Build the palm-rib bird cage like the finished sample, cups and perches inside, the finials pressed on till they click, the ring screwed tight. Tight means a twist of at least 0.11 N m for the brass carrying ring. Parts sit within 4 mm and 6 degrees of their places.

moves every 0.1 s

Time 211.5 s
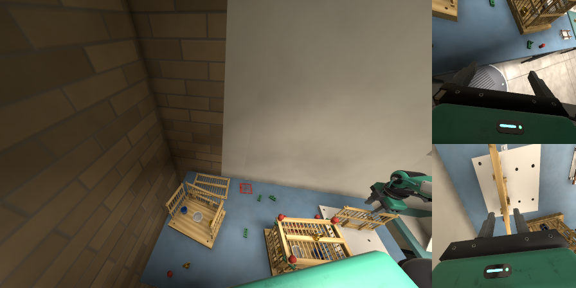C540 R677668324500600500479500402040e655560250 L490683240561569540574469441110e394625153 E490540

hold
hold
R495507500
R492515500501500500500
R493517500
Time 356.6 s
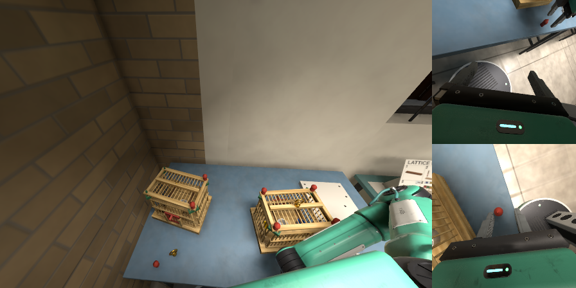C540 R575690264539591490475500403044e633598291 L491683240561569540574469441110e395625153 E490540

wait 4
R499499499
hold
hold
R501503506
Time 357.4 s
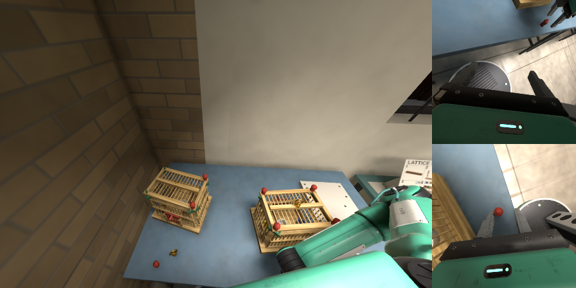C540 R575690264539591490475500403044e633598291 L491683240561569540574469441110e395625152 E490540

R503508512
R506513509
R507516502
R507516498
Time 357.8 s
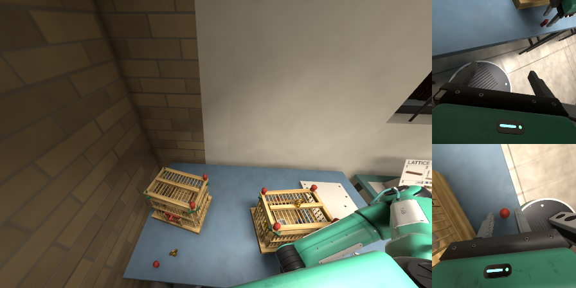C540 R577696267539591490475500403044e633598291 L491683240561569540574469441110e395625152 E490540

R507515497
R504508498
R501502499
hold
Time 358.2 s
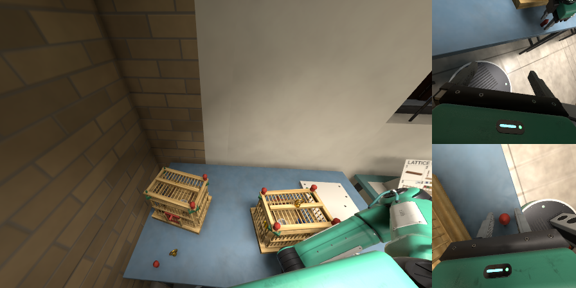C540 R579700266539591490475500403044e633599290 L491683240561569540574469441110e395625152 E490540

R499499499500500500460
R499499499500500500460
R500499499500500500460
R500500500500500500479
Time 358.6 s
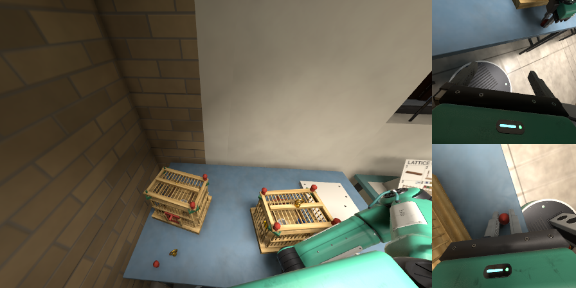C540 R579700266539591490475500403021e633599290 L491683240561569540574469441110e395625152 E490540

hold
hold
R499493499
R499482499e504491500
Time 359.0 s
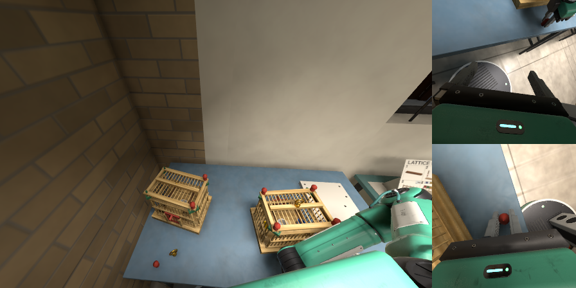C540 R579698266539591490475500403021e633599290 L491683240561569540574469441110e395625152 E490540

R500475499e506487499
R500474499
R500481500
R500491500
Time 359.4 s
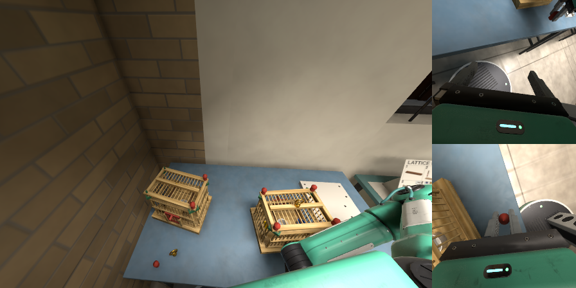C540 R579689266539592490475500403021e637593289 L491683240561569540574469441110e395625153 E490540

hold
hold
R499500499
hold
R497498499500499500500
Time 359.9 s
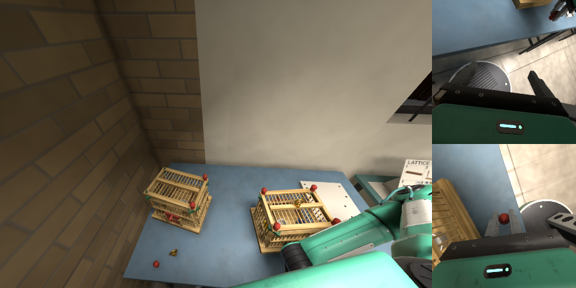C540 R579689266539591490475500403021e637593289 L491683240561569540574469441110e395625153 E490540

R488493498499496501500
R474488498498491502500
R458486497496485504500
R444486497494481505500e457526536
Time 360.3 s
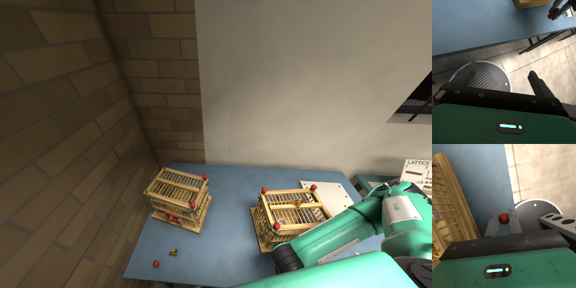C540 R565684266536593492492495400021e630598295 L491683240561569540574469441110e395625153 E490540

R438487498494478506500e445527540
R436488500495476507500e439524538
R438488502495477506500
R437487504496476506500
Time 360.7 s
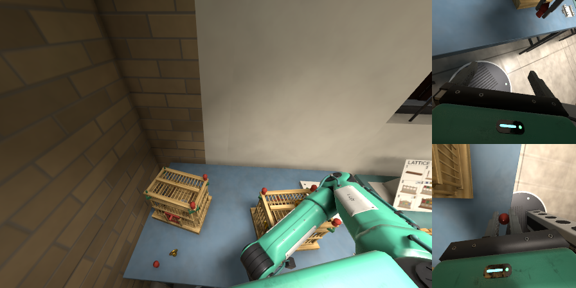C540 R538678267530595496529488405021e604609312 L491683240561569540574469441110e396625152 E490540

R439485508497476507500
R439484511497476507500
R441482515498476507500
R443480519499475507500
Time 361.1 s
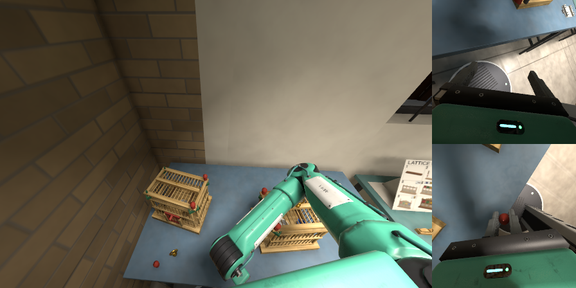C540 R512671273520598503563489423021e579609323 L491683240561569540574469441110e396625152 E490540

R444478523500475507500
R446477526501476507500
R449476528502477506500
R449475530502476506500
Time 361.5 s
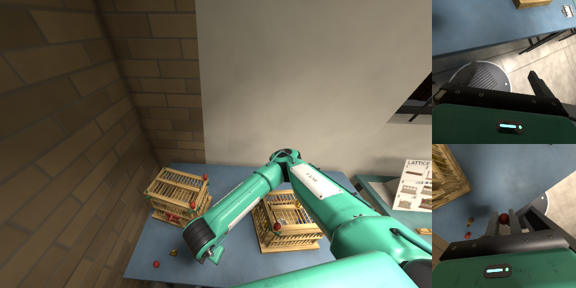C540 R488661285509599509587497451021e561598331 L491683240561569540574469441110e396625152 E490540

R450474532503476506500
R452474533504476505500
R452474534505476504500
R453474533505476504500
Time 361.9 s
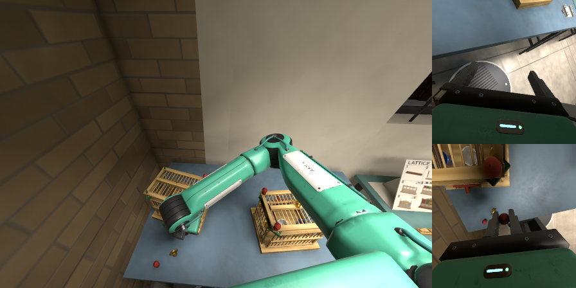C540 R467650300498599516599504486021e550584335 L491683240561569540574469441110e396625152 E490540

R453474533506476504500
R453473534506475503500
R453474534507475502500
R452475535508475502500
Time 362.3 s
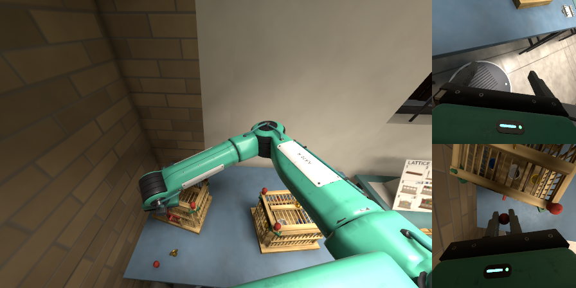C540 R446639315488597522597507524021e540572336 L491683240561569540574469441110e396625152 E490540

R452478535509476502500
R452481535509475501500
R454488533510476501500
R458497530510479501500
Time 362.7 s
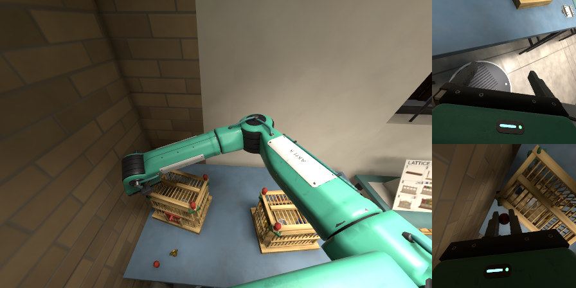C540 R425633330478593528582503557021e528565334 L491683240561569540574469441110e396625152 E490540

R471508522508485501500
R485516512505491502500
R496513504
hold
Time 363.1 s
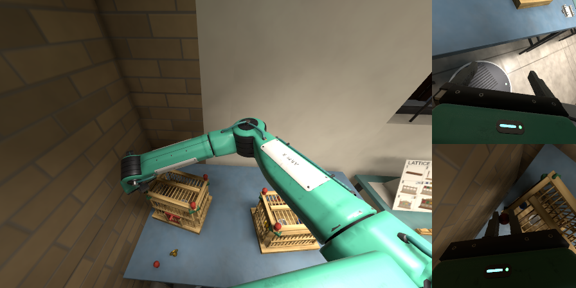C540 R418637335473591530574500567021e523567332 L491683240561569540574469441110e396625152 E490540

hold
hold
R501500499
hold
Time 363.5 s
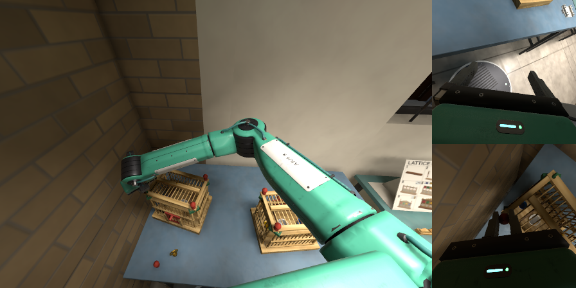C540 R418638335473591530575500567021e523568332 L491683240561569540574469441110e396625152 E490540

R503500499
hold
hold
hold
R501500501
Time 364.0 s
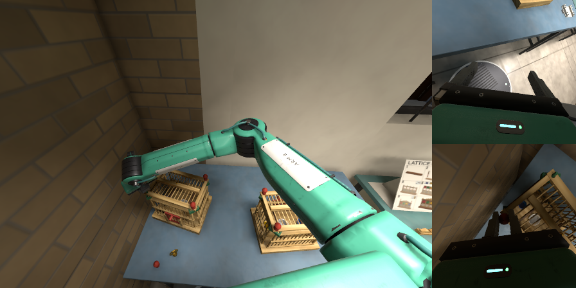C540 R419638335473591530575500567021e524568333 L491683240561569540574469441110e396625152 E490540

R501501502
R501504501
R501507500
R501508499
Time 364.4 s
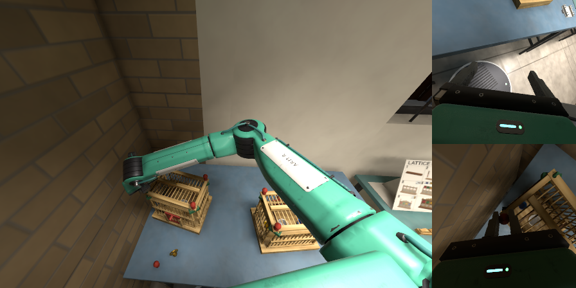C540 R419640336473591530575500567021e523569332 L491683240561569540574469441110e396625152 E490540

R501507499
R501504499
hold
hold
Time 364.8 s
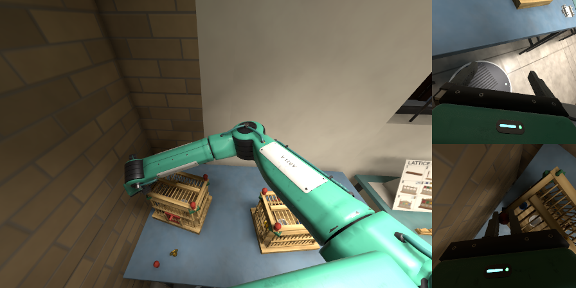C540 R419642336473591530575500567021e523570332 L491683240561569540574469441110e396625152 E490540

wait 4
R502498499
hold
hold
hold
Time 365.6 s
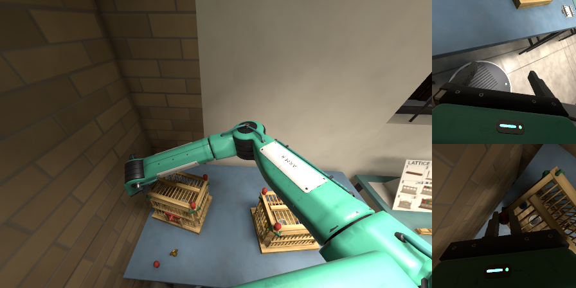C540 R419642336473591530575500567021e524570332 L491683240561569540574469441110e396625152 E490540

R501502499
R501506499
R501508499
R501507499
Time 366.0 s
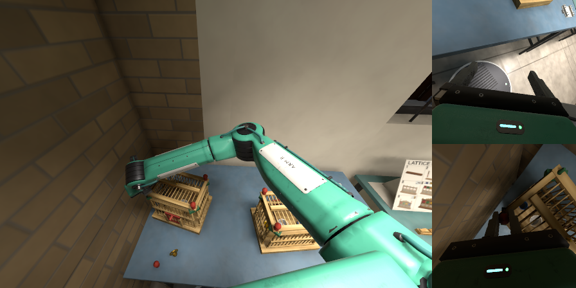C540 R419644336473591530575500567021e523571332 L491683240561569540574469441110e396625152 E490540

R502505499
R502504499
R502499499
R502493499
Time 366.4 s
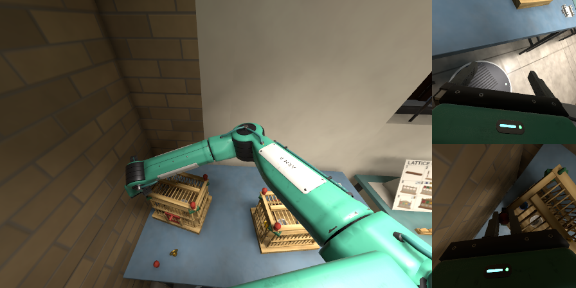C540 R418644336472591530575500567021e523571332 L491683240561569540574469441110e396625152 E490540

hold
R502495499
hold
hold
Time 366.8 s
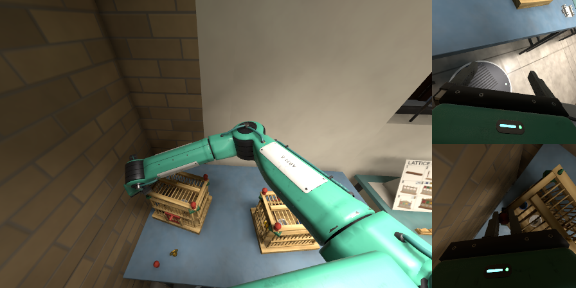C540 R419643336473591530575500567021e523570332 L491683240561569540574469441110e396625152 E490540

hold
R501502499
R501504499500500500519
R501503499
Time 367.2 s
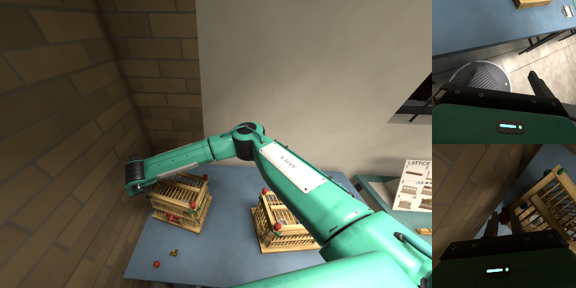C540 R419644336473591530575500566035e523571332 L491683240561569540574469441110e396625152 E490540

hold
hold
R501497499
R501485499
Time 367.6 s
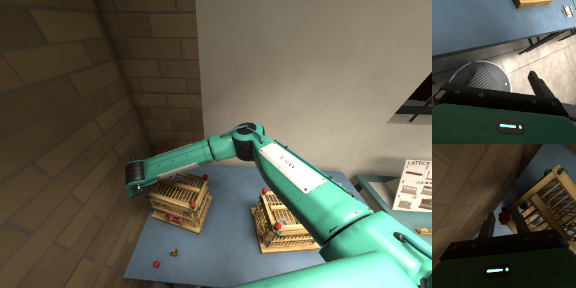C540 R419643336473591530575500567040e523571332 L491683240561569540574469441110e396625152 E490540

R502473498
R506475491499502500500e506489503
R510484481498504500500e505497502
R517499464495508500500e504505501
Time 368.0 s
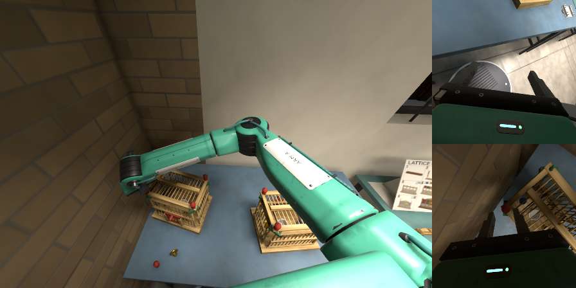C540 R421635330474592529578502563040e525567333 L491683240561569540574469441110e396625152 E490540

R522512451493512501504e503512500
R521527446491516501500e498522497
R517538448490520500500e493532493
R512546453489522500500
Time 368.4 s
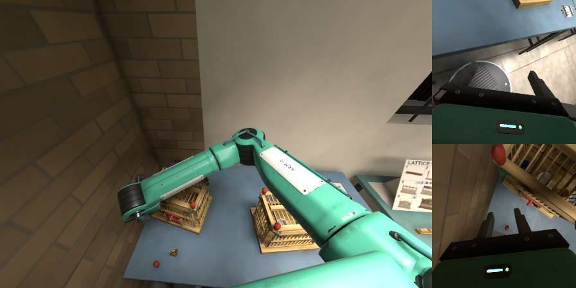C540 R429648308480595523591510539044e524576332 L491683240561569540574469441110e396625152 E490540

R508551457489522499500
R506553459490522499500
R505554459491522498500
R504553462490519497500
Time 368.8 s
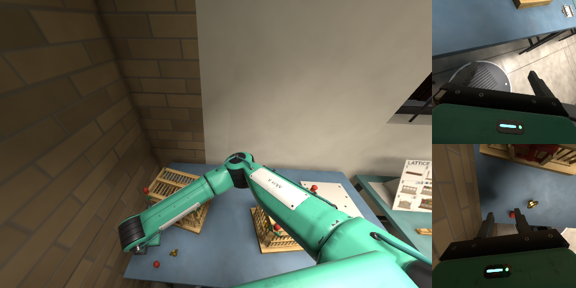C540 R431672290489598513599510505044e519596324 L491683240561569540574469441110e396625152 E490540

R504553466490516495500
R505545477491511493500
R504533487491506493500
R503518494
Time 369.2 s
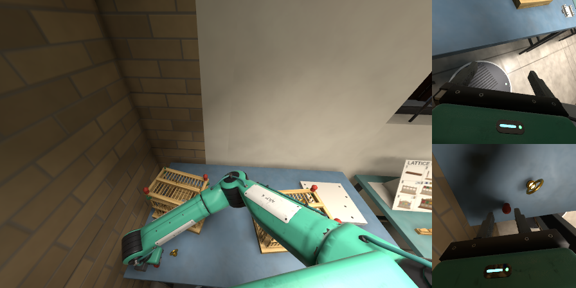C540 R432690282500600501599500490044e516610315 L491683240561569540574469441110e396625152 E490540

R501504498498500499500
hold
R501499500500500500500
R502501499
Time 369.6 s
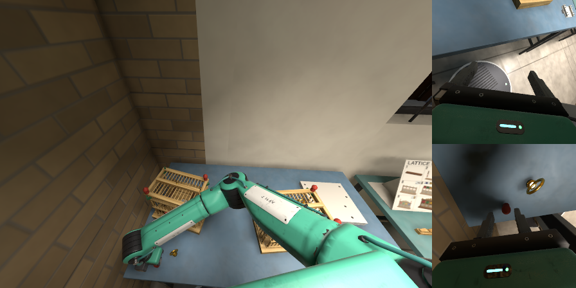C540 R432690281500600500600500490044e515610315 L491683240561569540574469441110e396625152 E490540

R503509499
R504518498
R504521499
R502519499
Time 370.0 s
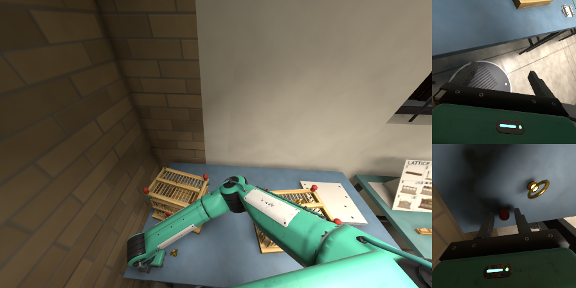C540 R433698281500600500599500490044e516613313 L491683240561569540574469441110e396625152 E490540

R501511499
hold
hold
R501499499501500500460
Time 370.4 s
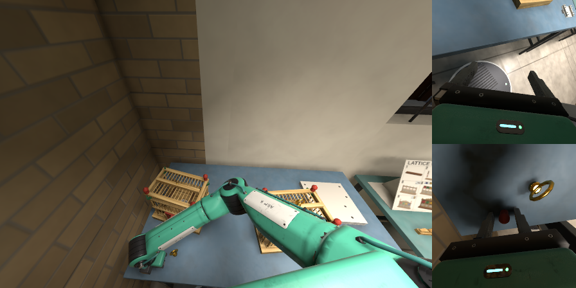C540 R433700281500600500599500490042e516615312 L491683240561569540574469441110e396625152 E490540

R501500499501500500460
R501499499500500500469
hold
R501497500e502503500
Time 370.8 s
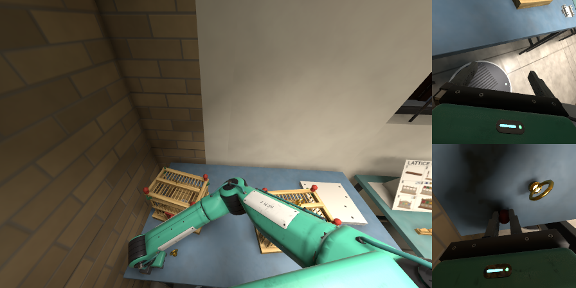C540 R433700281500600500599500490021e515615312 L491683240561569540574469441110e396625152 E490540

R501488500
R501478499
R500474499
R501477499
